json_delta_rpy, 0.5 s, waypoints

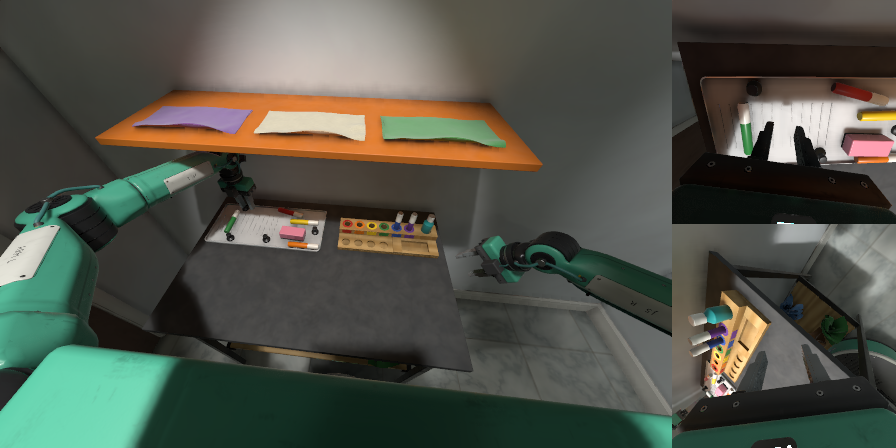R 513 -342 95, 35 35 -87, -62 -61 -50, 50. L 704 400 82, 1 -6 -100, -18 -98 6, 31. Base. Head 6 49. Camera 133 7 668, 65 7 -75, 10 -100 0

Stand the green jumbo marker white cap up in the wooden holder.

{"right": {"position": {"x": 0.0, "y": -0.1, "z": -0.1}, "rotation": {"roll": 0.1, "pitch": 0.0, "yaw": 0.0}}, "left": {"position": {"x": 2.3, "y": 68.9, "z": -14.8}, "rotation": {"roll": 5.3, "pitch": 10.3, "yaw": 10.2}}}
